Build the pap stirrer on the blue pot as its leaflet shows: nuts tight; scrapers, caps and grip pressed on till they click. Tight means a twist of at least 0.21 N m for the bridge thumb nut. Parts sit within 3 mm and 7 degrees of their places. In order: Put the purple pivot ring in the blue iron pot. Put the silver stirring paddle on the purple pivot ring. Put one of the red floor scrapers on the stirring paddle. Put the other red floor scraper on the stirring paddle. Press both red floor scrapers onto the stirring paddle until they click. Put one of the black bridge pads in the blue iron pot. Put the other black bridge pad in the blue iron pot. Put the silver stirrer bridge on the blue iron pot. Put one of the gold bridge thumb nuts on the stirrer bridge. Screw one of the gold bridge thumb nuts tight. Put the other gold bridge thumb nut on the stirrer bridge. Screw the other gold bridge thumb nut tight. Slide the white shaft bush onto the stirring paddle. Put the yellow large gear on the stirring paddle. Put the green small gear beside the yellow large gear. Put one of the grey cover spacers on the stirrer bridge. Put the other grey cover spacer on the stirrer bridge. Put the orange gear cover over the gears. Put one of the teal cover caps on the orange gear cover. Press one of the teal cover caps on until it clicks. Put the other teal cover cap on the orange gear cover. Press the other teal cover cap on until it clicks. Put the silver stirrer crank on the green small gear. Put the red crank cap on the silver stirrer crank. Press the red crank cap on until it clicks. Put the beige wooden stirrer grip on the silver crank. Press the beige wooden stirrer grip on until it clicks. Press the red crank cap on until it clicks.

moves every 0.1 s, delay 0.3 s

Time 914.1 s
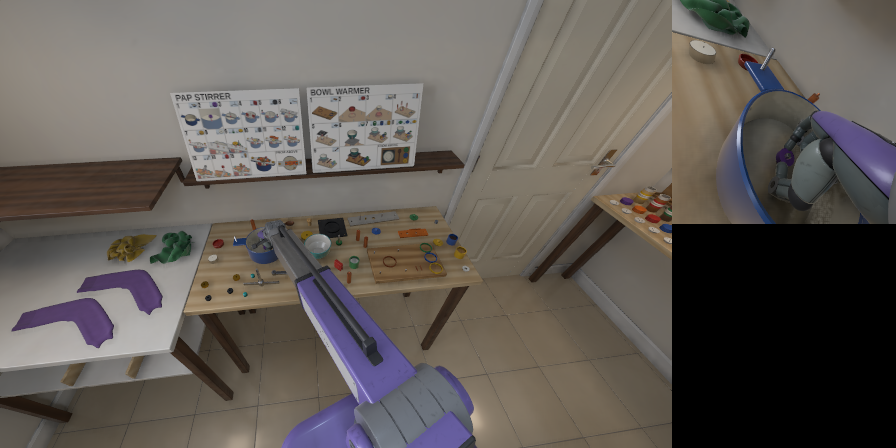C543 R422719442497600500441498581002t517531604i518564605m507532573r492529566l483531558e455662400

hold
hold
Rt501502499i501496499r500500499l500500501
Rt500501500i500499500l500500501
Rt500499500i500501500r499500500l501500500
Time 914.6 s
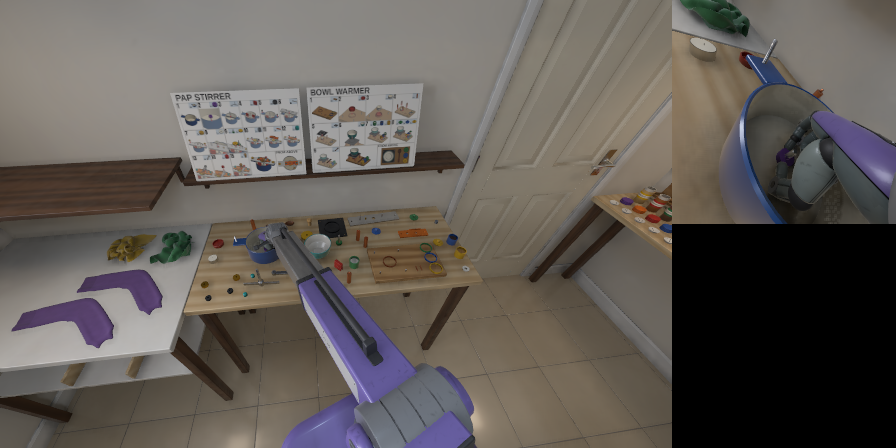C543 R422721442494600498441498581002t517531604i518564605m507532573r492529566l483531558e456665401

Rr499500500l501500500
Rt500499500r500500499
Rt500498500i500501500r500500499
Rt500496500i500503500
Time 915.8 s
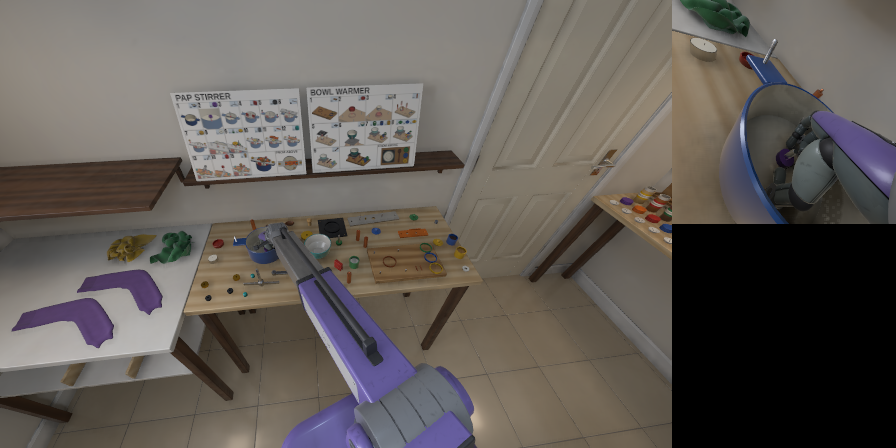C543 R422721442494600498441498581015t517524604i517572605m507534582r492530574l482531565e456664401

R502464500
R501465500
R501471499
R501478499
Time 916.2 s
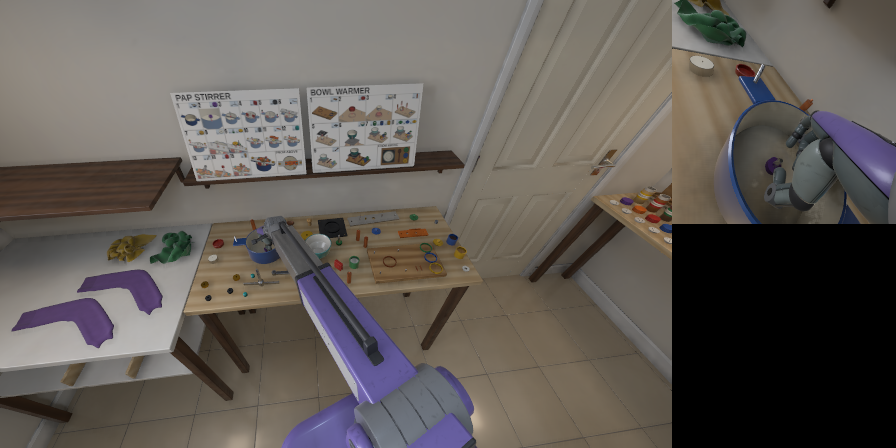C543 R422711441494600499441498581016t517524604i517572605m507537586r491531578l482532570e456656400

R501488499
hold
hold
hold
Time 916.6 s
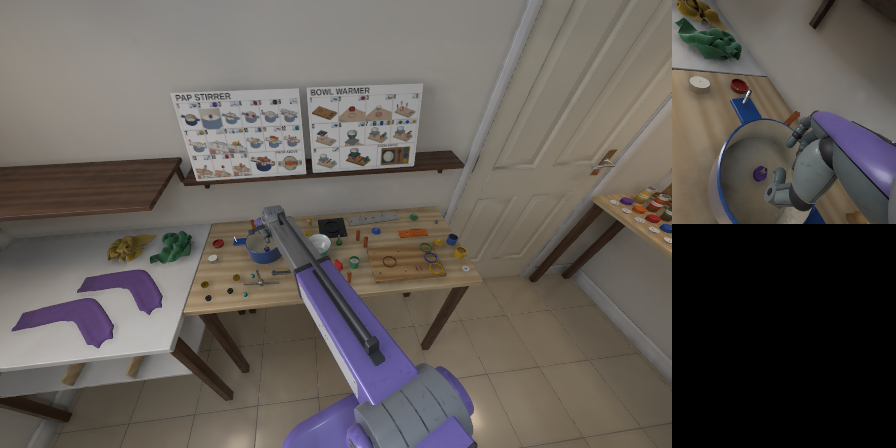C543 R422699441495600499441498581016t517524604i517572605m507537586r491531579l482532570e456645400

Rt500499501i500501502
Rt501495507i499508509
Rt502484514i498519514
Rt499474516i498525511
Rt498473510i500520505
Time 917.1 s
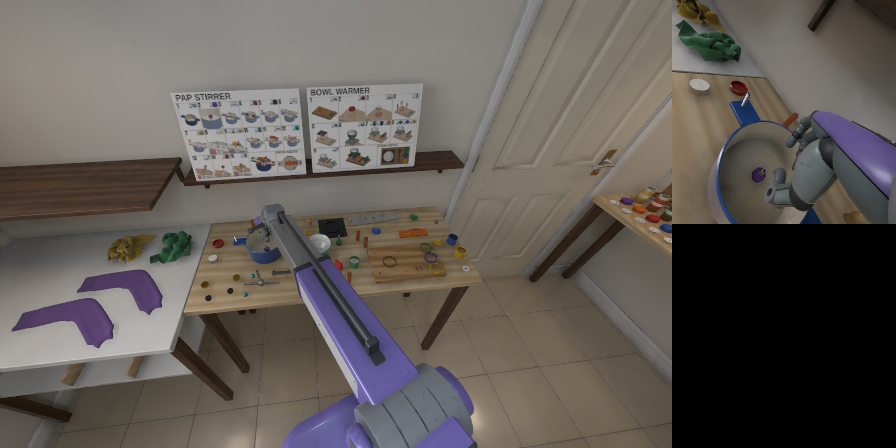C543 R422698441495600498441498581017t517523605i517573607m507537586r491531579l482532570e456645400

Rt497482504
Rt499491501i501506499
Rt499497500
hold
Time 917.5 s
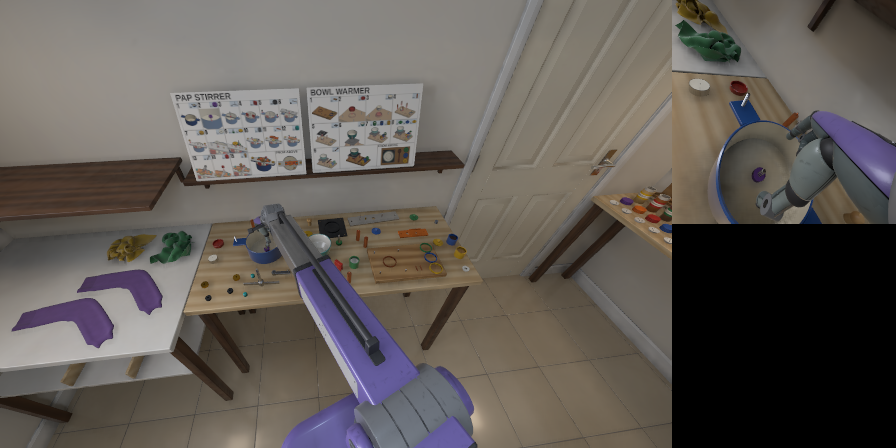C543 R422698441495600498441498581058t517496622i515599620m507537586r491531579l482532570e456645400

R502497493t499504499i500496501
R503493482500501500500t499507500i499492502
R504489468501502499500t500510500i500491503
R505488455501502498500t500510500i500494502
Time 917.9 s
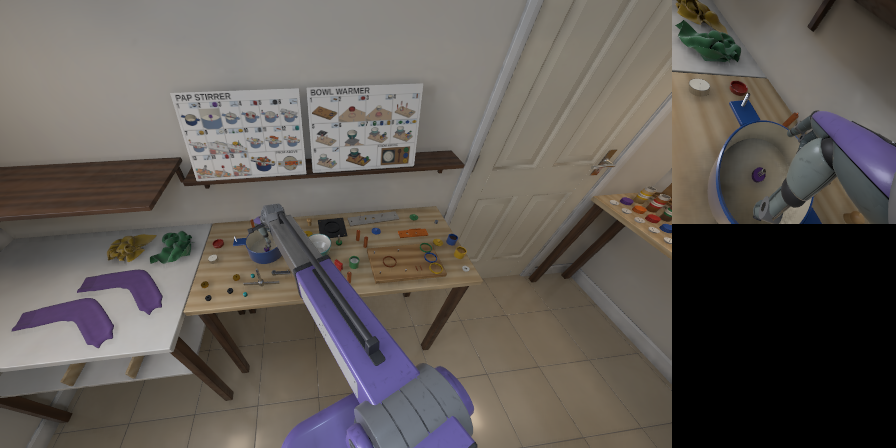C543 R422698441495600498441498581064t515491622i516603619m507537586r491531579l482532570e456645400

R505488447500502498500t500511500i500494502
R505488444500503498500t500511500i500492501
R506489445500503498500t500510500i500490501
R506492445500503498500t500507500i500490501
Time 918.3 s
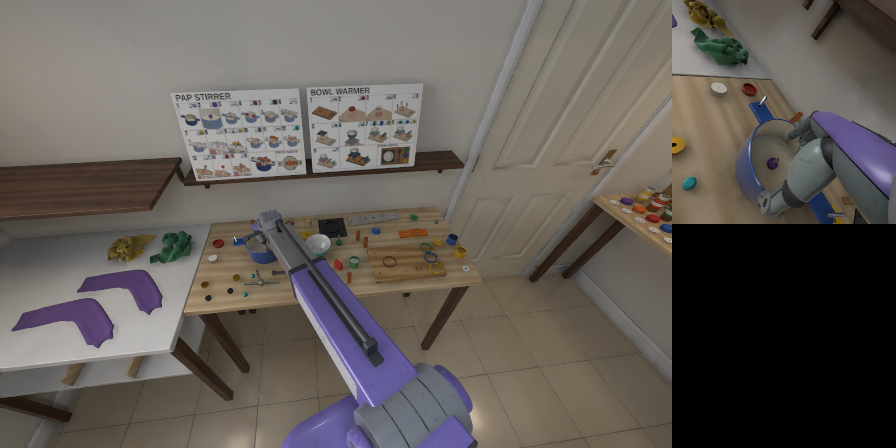C543 R424694427496600500443498582048t515502622i516593621m507537586r491531579l482532570e457641388

R505496453500502498500t500506500i500491501
R504499464500501498500t500504500i500490500
R503501478499501499500t500504500i500489500
Rt500505500i500493500
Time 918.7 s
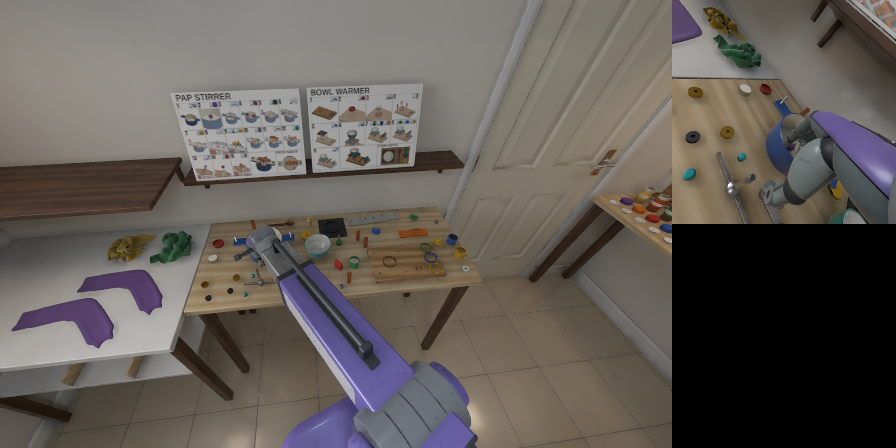C543 R426691404499600501447499585032t515513622i516582623m507537586r491531579l482532570e459637365

Rt500507500i499496500
Rt500507500
Rt500500499i500494499
Rt501510497i502486498m500498497r500499496l501500498
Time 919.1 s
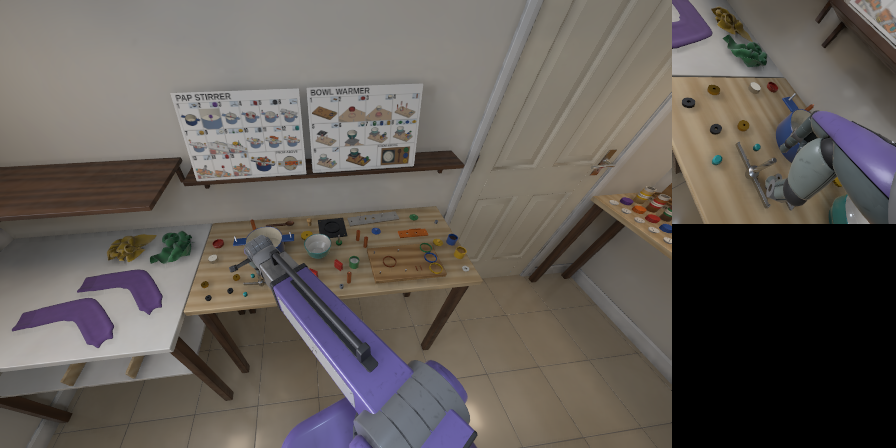C543 R427691396500600500448500585020t515519622i516571623m507537586r491531579l482532570e460637355

Rt500503500i500501500m500500501r500500499l500501501
hold
Ri499508501
hold
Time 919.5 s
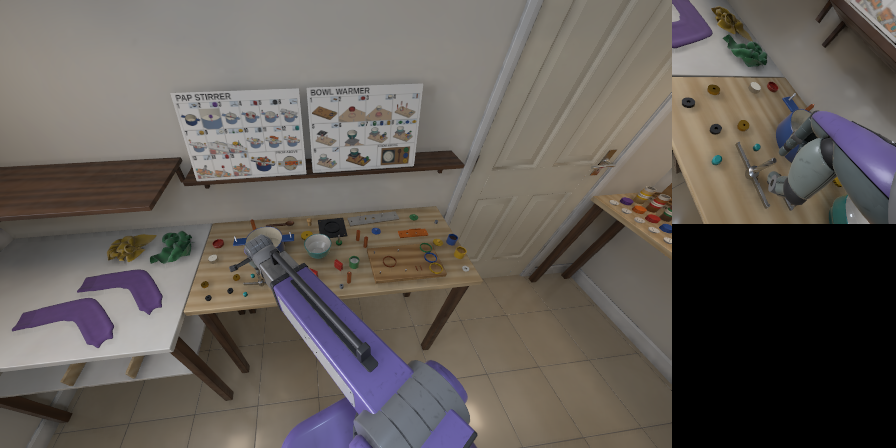C543 R427691396500600500448500585008t516526621i516562622m507536585r491531577l482532569e460637355

hold
hold
R501507499
R500514499500499500500
R500517499500498500500
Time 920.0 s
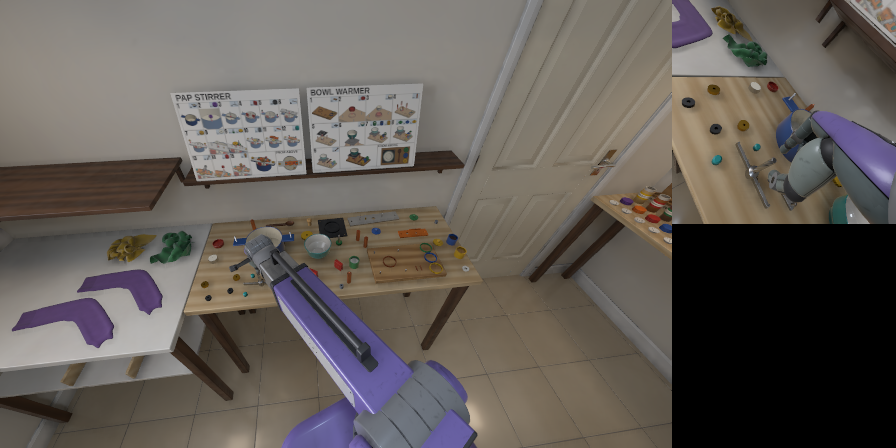C543 R427691396500600500448500585012t515526622i515570623m507537587r491531578l482532570e460637355

R500515500
R501513500
R501510500
hold
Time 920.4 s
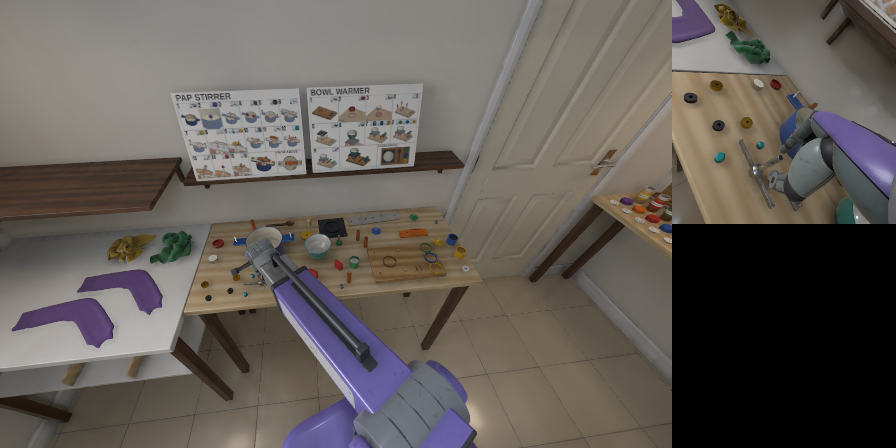C543 R426696396500600500446500584012t515526622i515570623m507537587r491531578l482532570e460641355

R501501499
hold
hold
Rt499503500i500496500
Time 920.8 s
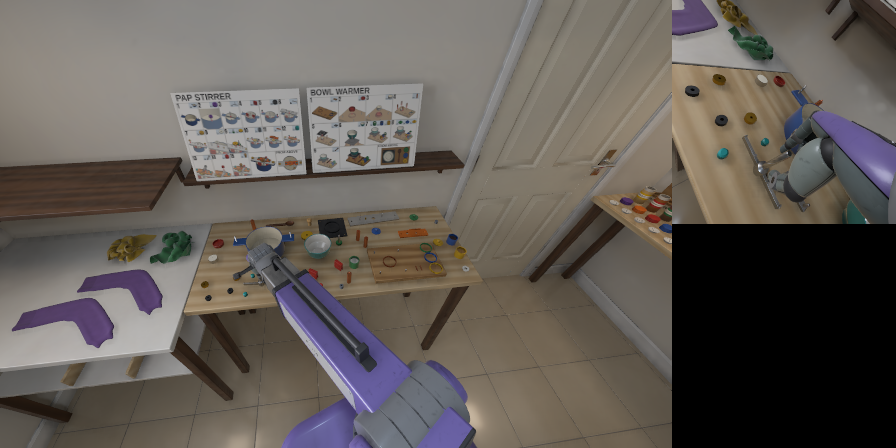C543 R426701396500600500446500584012t515526622i515570623m507537587r491531578l482532570e460645355

Rt500506500i501493499
hold
Rt500505500
Rt500505500i499500500
Ri500502501
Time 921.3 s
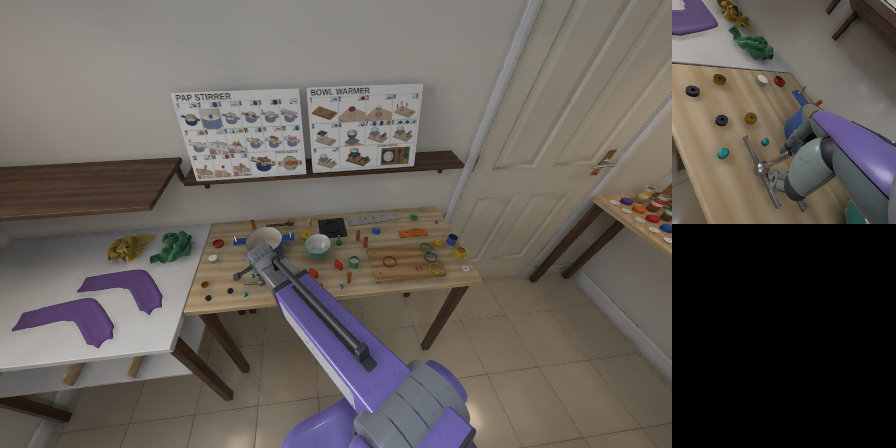C543 R426701396500600500446500584008t515528622i515566623m507537587r491531578l482532570e459645355

Rt500504500i500501500
Rt500504500i500498500
Rt500505500
Rt500505500i500499500
